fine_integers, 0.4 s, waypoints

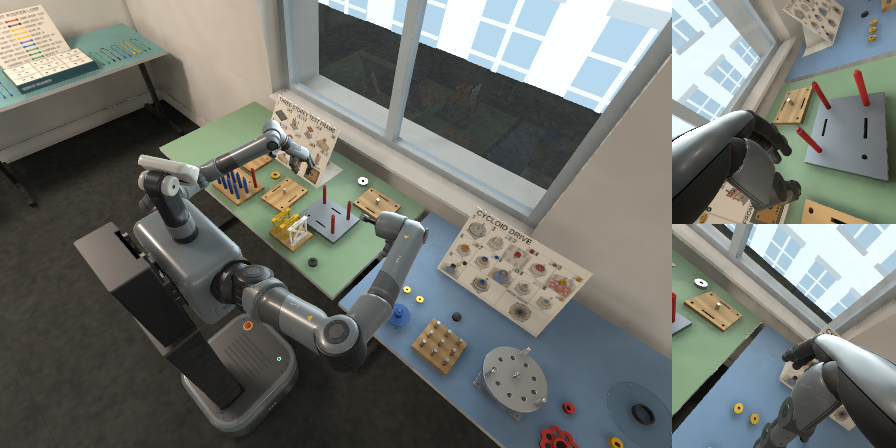R 539 -359 305, 0 0 -100, 100 0 0, 96, tips 17 -13 122, 29 106 123, 6 107 125, -18 107 121. L 638 197 198, 2 0 -100, -72 69 -2, 33, tips 16 -22 124, 26 -71 124, 6 -71 125, -13 -40 66. Base. Camera -97 -644 1207, 48 41 -78, 68 -73 3
53883,-35946,30477,-22205,-22215,1,9600,1686,-1262,12197,2906,10596,12349,560,10688,12460,-1797,10679,12108,63803,19712,19773,-12238,28728,-209,3314,1647,-2173,12360,2575,-7127,12439,560,-7147,12477,-1311,-4026,6643,0,0,0

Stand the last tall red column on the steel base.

53881,-35990,30465,-22214,-22215,4,9600,1683,-1259,12197,2905,10593,12350,560,10686,12460,-1797,10676,12109,57495,33107,19874,-12307,28897,-69,3295,1655,-2148,12371,2559,-7100,12436,560,-7207,12501,-1337,-4083,6596,1,1,-2
